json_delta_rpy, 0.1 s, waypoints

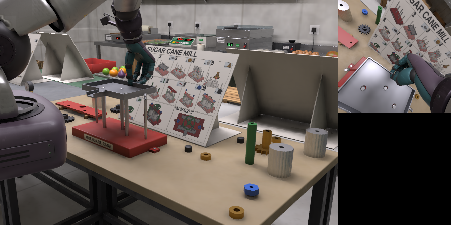R 494 360 172, -30 -5 -95, 90 32 -30, 0, tips 15 40 124, 21 52 125, 3 52 125, -13 49 121, -28 51 109. Base. Camera -14 -616 391, 53 80 -28, 83 -55 1

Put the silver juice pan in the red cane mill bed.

{"arm": {"position": {"x": -0.1, "y": -0.6, "z": -26.7}, "rotation": {"roll": -0.5, "pitch": 0.1, "yaw": -0.5}, "thumb": {"thumb_x": 3.3, "thumb_y": 41.7, "thumb_z": -26.2}, "index": {"index_x": -3.0, "index_y": -27.1, "index_z": -16.5}, "middle": {"middle_x": 0.9, "middle_y": -5.1, "middle_z": -2.1}, "ring": {"ring_x": 1.5, "ring_y": -7.0, "ring_z": -3.4}, "little": {"little_x": 0.1, "little_y": 0.0, "little_z": 0.0}}, "base": {"forward": 0.0, "left": 0.2, "turn_left": 0.0}}
